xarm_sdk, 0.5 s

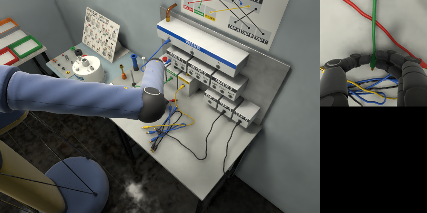R 727 -277 803, 0 -9 -100, 100 -3 1, 9, tips 0 -18 158, 15 13 159, -15 15 160. Base. Camera 254 -969 1961, 35 49 -80, 76 -64 -6
arm.set_servo_cartesian([727.4, -276.9, 802.6, 179.7, 4.9, 88.0])
arm.set_gripper_position(51)
arm.move_thumb(0.0, -17.5, 158.1)
arm.move_index(15.2, 12.8, 159.1)
arm.move_middle(-15.2, 15.3, 160.2)
base.move(0.0, 0.0, 0.0)

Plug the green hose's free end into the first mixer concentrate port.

arm.set_servo_cartesian([727.5, -277.1, 810.6, 179.7, 5.0, 88.0])
arm.set_gripper_position(0)
arm.move_thumb(0.0, -9.4, 154.1)
arm.move_index(15.2, 6.9, 157.2)
arm.move_middle(-15.2, 8.2, 157.2)
